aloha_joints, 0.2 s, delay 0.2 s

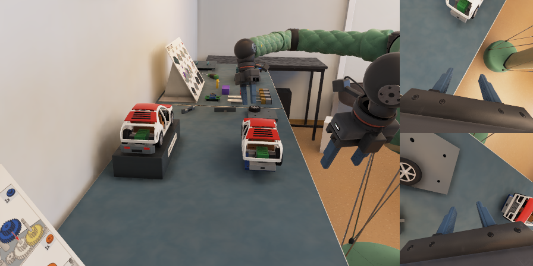R joints 88 37 -88 114 -76 75 28, 641 10 944, -20 32 -93, -69 63 37, 47. L joints 101 124 -87 129 114 -88 -53, 337 631 1026, 22 -38 -90, -87 -50 0, 60. Torso joints 600. Camera 418 1312 1336, 29 -88 -38, -95 -32 1
[1.768, 2.172, -1.518, 2.250, 1.987, -1.539, -0.928, 0.54, 1.528, 0.644, -1.538, 1.982, -1.325, 1.313, 0.493, 0.43, 0.600]

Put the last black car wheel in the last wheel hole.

[1.768, 2.171, -1.519, 2.249, 1.987, -1.539, -0.929, 0.54, 1.471, 0.816, -1.482, 2.115, -1.440, 1.169, 0.290, 0.46, 0.600]
